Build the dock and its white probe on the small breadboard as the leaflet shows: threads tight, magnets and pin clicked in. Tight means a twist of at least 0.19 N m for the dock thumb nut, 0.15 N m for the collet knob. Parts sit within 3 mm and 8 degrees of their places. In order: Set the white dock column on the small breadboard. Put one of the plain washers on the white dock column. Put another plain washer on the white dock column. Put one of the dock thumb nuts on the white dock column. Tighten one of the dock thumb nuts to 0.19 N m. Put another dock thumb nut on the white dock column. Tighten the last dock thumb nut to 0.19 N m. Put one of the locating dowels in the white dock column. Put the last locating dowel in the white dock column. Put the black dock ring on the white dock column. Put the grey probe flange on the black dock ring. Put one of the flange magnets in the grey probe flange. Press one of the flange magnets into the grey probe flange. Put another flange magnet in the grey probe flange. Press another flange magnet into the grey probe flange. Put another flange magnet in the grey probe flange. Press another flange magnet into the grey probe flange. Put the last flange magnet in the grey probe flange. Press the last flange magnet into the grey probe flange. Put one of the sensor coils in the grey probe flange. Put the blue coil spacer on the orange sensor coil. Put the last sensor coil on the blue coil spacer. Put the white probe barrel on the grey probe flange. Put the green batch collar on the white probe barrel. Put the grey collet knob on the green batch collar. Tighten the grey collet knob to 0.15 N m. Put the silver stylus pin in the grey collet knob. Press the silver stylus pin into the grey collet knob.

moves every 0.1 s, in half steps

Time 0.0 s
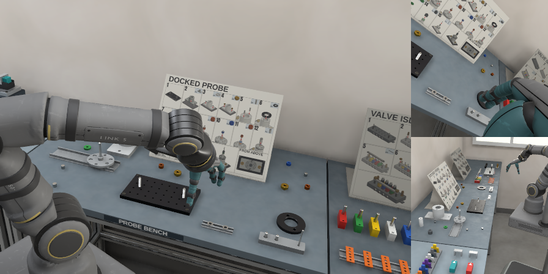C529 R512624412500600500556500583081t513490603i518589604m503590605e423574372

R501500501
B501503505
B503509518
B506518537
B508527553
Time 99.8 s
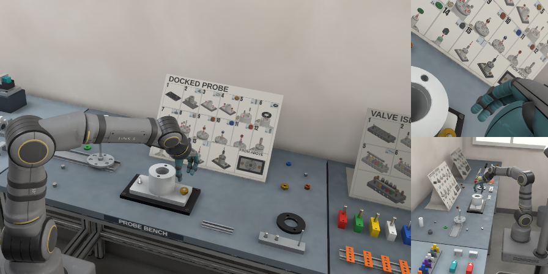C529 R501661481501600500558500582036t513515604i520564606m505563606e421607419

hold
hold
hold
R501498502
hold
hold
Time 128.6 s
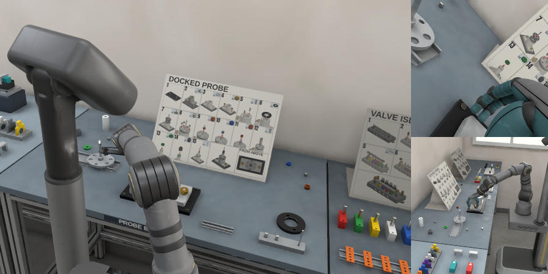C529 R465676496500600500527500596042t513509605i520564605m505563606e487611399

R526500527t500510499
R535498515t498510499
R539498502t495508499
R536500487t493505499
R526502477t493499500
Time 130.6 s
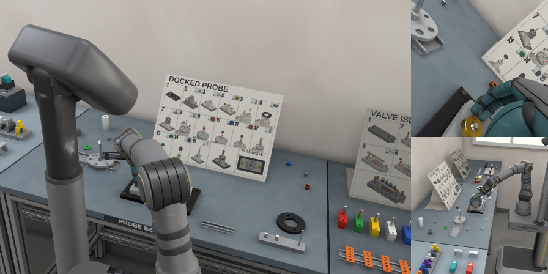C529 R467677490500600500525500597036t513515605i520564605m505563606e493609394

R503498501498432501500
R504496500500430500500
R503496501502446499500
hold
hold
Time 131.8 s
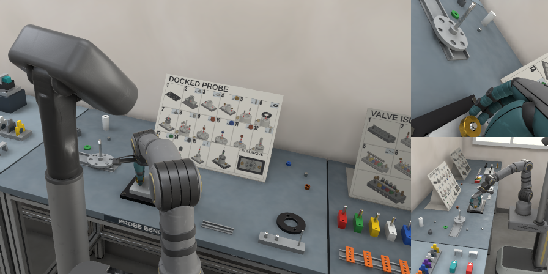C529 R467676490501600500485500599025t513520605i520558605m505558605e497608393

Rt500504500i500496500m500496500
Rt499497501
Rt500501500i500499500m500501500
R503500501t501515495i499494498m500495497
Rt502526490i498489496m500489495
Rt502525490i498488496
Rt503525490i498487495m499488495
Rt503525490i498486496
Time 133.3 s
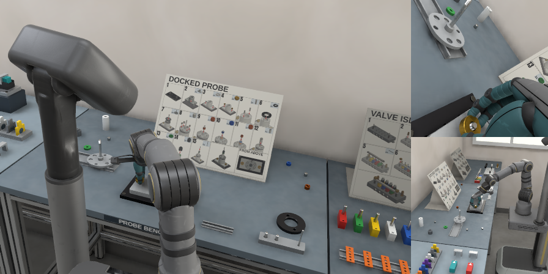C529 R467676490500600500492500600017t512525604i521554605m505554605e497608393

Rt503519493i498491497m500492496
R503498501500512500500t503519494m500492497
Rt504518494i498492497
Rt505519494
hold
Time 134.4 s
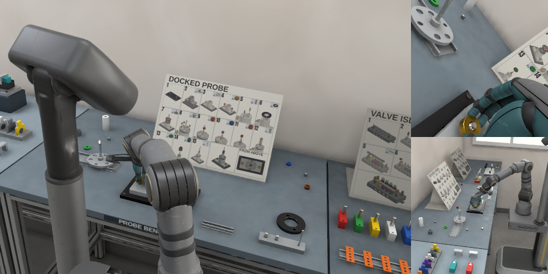C529 R467676490500600500507500600017t511525604i521554605m506553604e496608393

R501498502500520500500t506521493i498490497m499491497
hold
Rt507519493i498491497m499492497
Rt507518494i498492497m500493497
Rt507517494m500494497
Rt507517495
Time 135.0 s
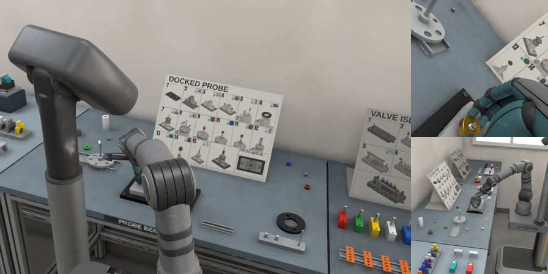C529 R467676490500600500515500599017t511524604i521554605m505553605e495608394

R500500500500502500500i498492498
R500500500500508500500t507519494
R500500500500516500500
R500500500500524500500
R501500502500526500500
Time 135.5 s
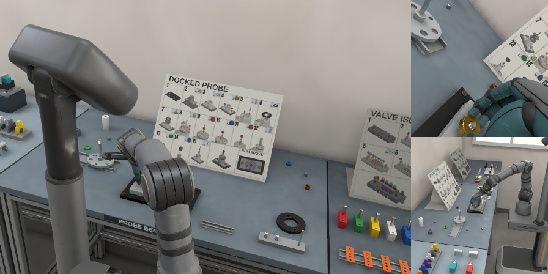C529 R467676490500600500522500598017t512525604i520555605m505553604e494608394

R499500503500520500500
hold
hold
Rt508518494i498491497
hold
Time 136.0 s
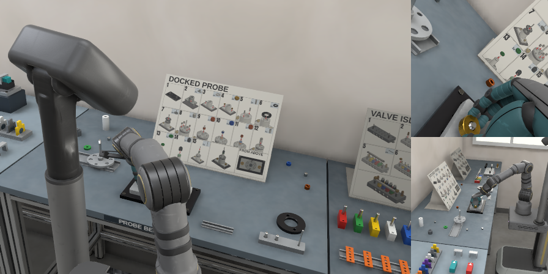C529 R467676490500600500530500595017t512524604i520555605m505553604e492609395

hold
R501500502500510500500
R501500502500518500500
R501500502500526500500
R501500502500526500500
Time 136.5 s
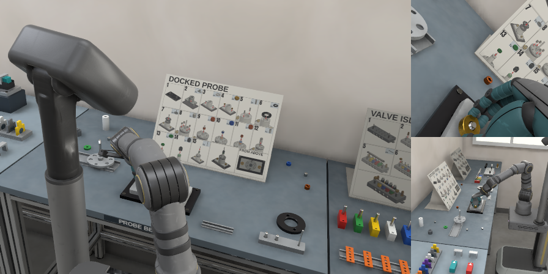C529 R467676490500600500536500593017t512524604i520555605m505553604e491609395

R501500502500520500500
hold
Rt508519493i498490497
hold
hold
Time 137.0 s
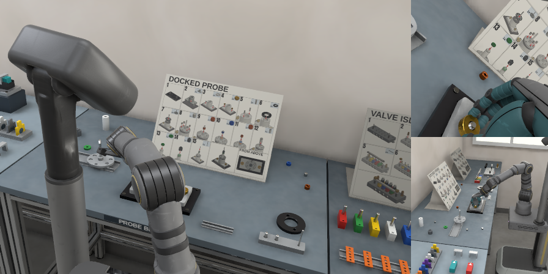C529 R467676490500600500544500590016t512524604i520555605m505552604e489610396

R499500503498510501500
R499500503498518501500t509520493
R499500503500526500500
R499500503500528500500t509521492i498489496
hold
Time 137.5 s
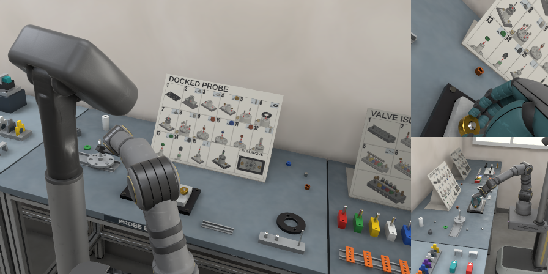C529 R467676490500600500555500584016t512524604i520554605m505552604e487611397

hold
R501498502500506500500
hold
hold
hold
R499500503500510500500e485506501
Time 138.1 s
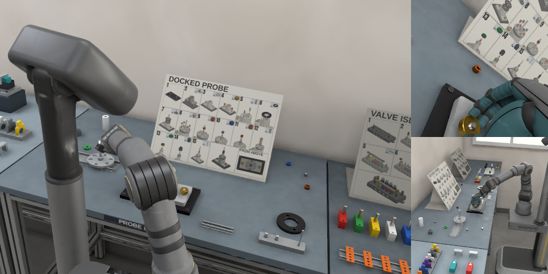C529 R467676490500600500558500582016t511524604i520554605m505552604e486611397

R499500503500518500500e478510505
R499500503500524500500t511521492
R500498504500526500500
R502500504500520500500
hold
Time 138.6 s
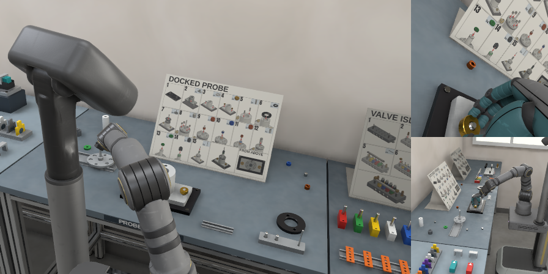C529 R467676490500600500567500574017t514524604i520554605m505553604e482613399

hold
Rt505523491m500492497
hold
Rt504524491
Rt503518494i499492498m500494498
Rt501506498i499497499m500498499
Rt500499500i500501500m500501500
Rt501499500i500501500m500501500
Rt501499500i500502500m500502500
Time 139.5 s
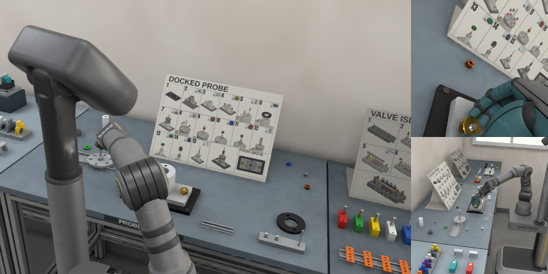C529 R467676490500600500569500572021t516521605i520555605m505554604e482613399

Rt501499500i500503500m500503500
Rt500495500i500506500m500506500
Rt498493500i500507501m500507501
Rt497494500m500506501
Rt497497500
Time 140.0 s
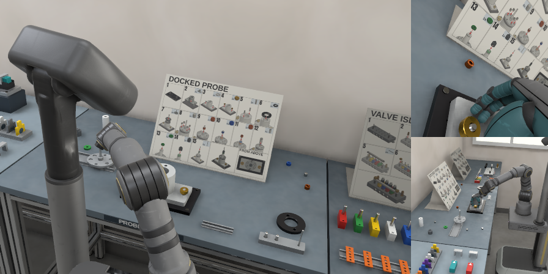C529 R467676490500600500569500572035t514515605i520563606m505562605e482613399

Rt498500500i500501500
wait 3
Rm500501500
hold
hold
R502498499500466500500
R502498499500432500500
R502498499498400501500
R502498499499388503500
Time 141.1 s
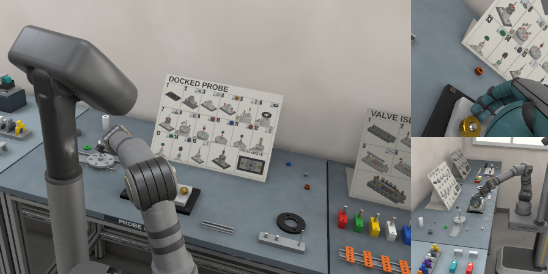C529 R467676490501600500554500584036t513515605i520564606m505564605e488610396

R502498499501386502500
R503498501503394501500
R504496503503422501500
hold
hold
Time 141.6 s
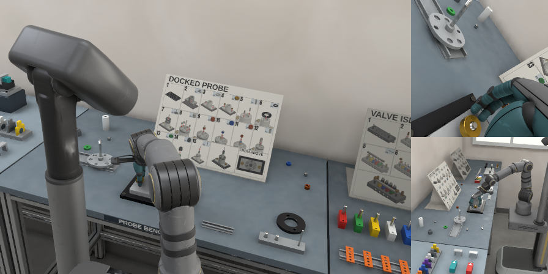C529 R467676490500600500487500599036t513515605i520564606m505564605e497608393

hold
hold
hold
Rt500503500i500496500m500497500
Rt500509500i500491500m500491500
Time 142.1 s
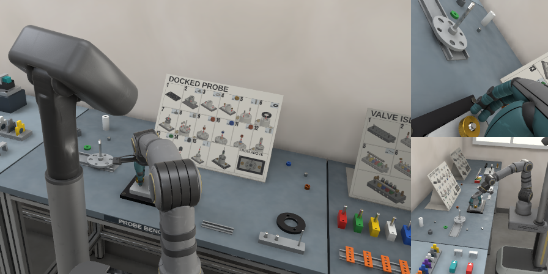C529 R467676490500600500485500599033t513516605i520562606m505562605e498608393

Rt500510500i500494500m500489500
Rt500505500i500494500m500495500
Rt500500499i500498500m500498500
Rt501511497i499493498m500496498
Rt502523492i498488496m500490495
Rt502523492i498488496m500490495
Rm500491496
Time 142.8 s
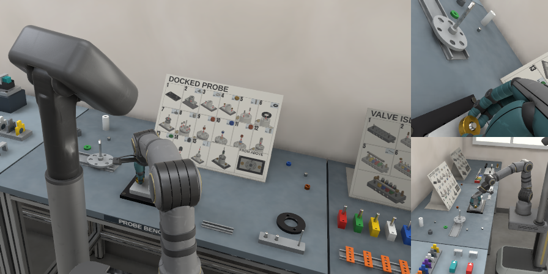C529 R467676490500600500485500599017t512524604i520555605m505553604e497608393

Ri499488496
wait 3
Rt503520493m499492497
Rt503519494i498490497
R502500499500508500500t503518494m500493498
R502500499500516500500t502515495i498491497m500494498
R500500500500524500500m500495498
R500500500500526500500t502514496
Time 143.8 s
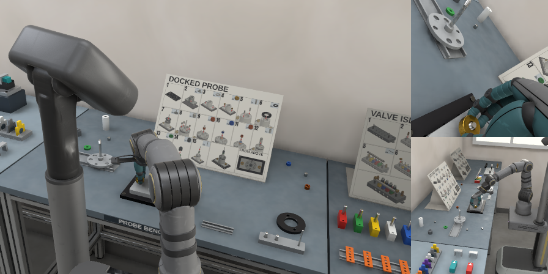C529 R467676490500600500491500600017t512524604i521555605m505553605e497608393

R500500500500520500500t503515495m500494497
Rt504518494i498489497m500493497
Rt505520493m500492497
Rt505522492i498487496m500490496
Rt506523491
hold
R501500502500502500500t506521492i497488496
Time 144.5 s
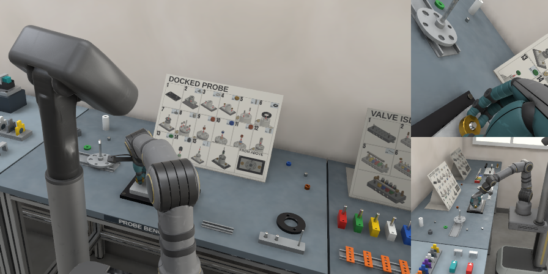C529 R467676490500600500500500600016t511525604i521554605m505553605e496608393

R501500502500508500500
R501500502500518500500t506519493i497489496m500492496
R500500500500524500500t506518494m500492497
R500500500500526500500
R500500500500520500500t507518494i498490497
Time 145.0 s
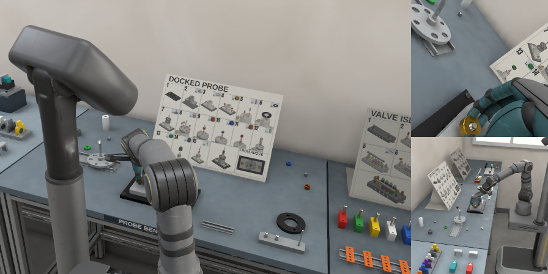C529 R467676490500600500510500599017t510524604i520554605m506554605e495608394

Rt508518494
Rt509518494
hold
hold
R501500502500510500500
R501500502500518500500t510517495m499492497
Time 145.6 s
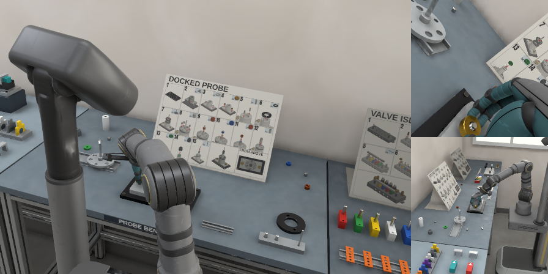C529 R467676490500600500515500599017t510525604i520554605m506554605e495608394

R501500502500526500500
R501498502500526500500
R500500500500520500500
R503500501t509517494i498491497m500494497
R503500501500506500500t506517494
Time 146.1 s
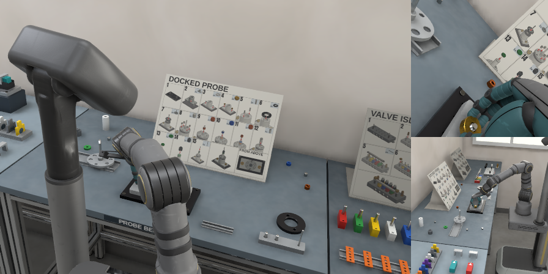C529 R467676490500600500529500596017t515524604i520553605m505553605e492609395

hold
Rt504520493i498490497m500492497
R503498501t504522492i498489496m500491497
R503498501500502500500t505523491i498488496
R503498501500510500500m500490496
R503500501500518500500t505522492i497489496
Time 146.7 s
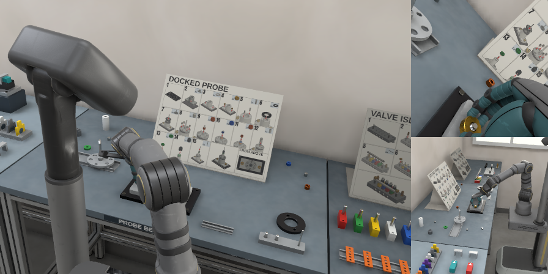C529 R467676490500600500531500595017t515524604i521553605m505554605e492609395

R503500501498526501500t504521492m499491496
R503500501498526501500t504520493i497490496
R504500500500520500500t505518494i498491497m500492497
hold
R504500500500506500500m500492497
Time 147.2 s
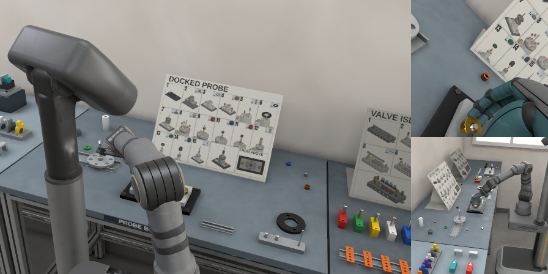C529 R467676490500600500543500590017t512524604i520553605m506554605e490610396

hold
Rt507517495
hold
R504500500500504500500t507518494
R504500500500510500500
R506500499500518500500
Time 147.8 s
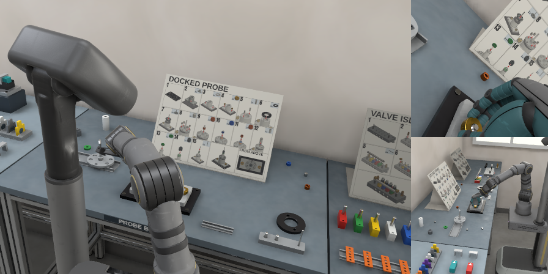C529 R467676491500600500545500589016t517525604i520553605m505554605e489610396

R506498499500524500500t500518493i498491497m500490496e475508504
R506498499500526500500t500519493i498490497
R506500499499522498500t500520493
hold
Rt501520493i498491497
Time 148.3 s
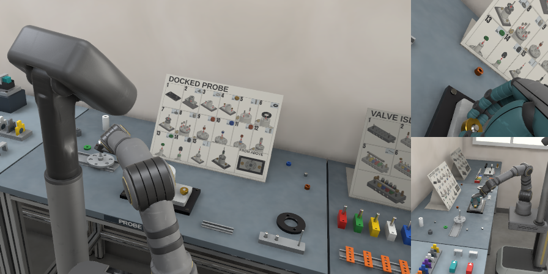C529 R466676491500600500557500582016t516525604i520552605m506555605e485611397

Rt501518494i498492498
Rt501517494i498493497m499490496
Rt500516495i498494498m499491497
Rt500512497i499496499m499493498
Rt500504499i500498500m500498499
Rt501500500i501500500m501500500
Rt500499500i500501500m501501500
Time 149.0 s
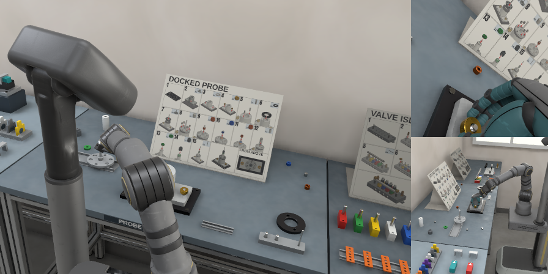C529 R467676490500600500558500582020t516522605i521554606m506555605e485612397

Rt500499500i499501500m500502500
Rt499499500i499502500m500503500
Rt499495500i499506500m500506500
Rt497492500i500510500m500507500
Rt497494500i500507500
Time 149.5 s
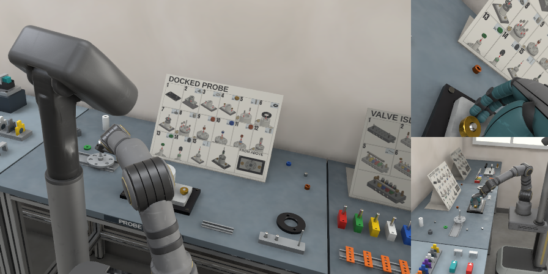C529 R467676490501600500558500582033t514516605i520562606m506562606e485612397

hold
Rt499500500
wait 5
R502474499
R503448501
R503416501
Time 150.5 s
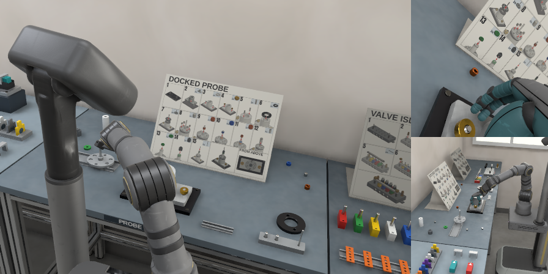C529 R467674490500600500558500582036t513515605i520564606m506564606e485611397

R503398501
R502398499
R502410499
R503440501
hold
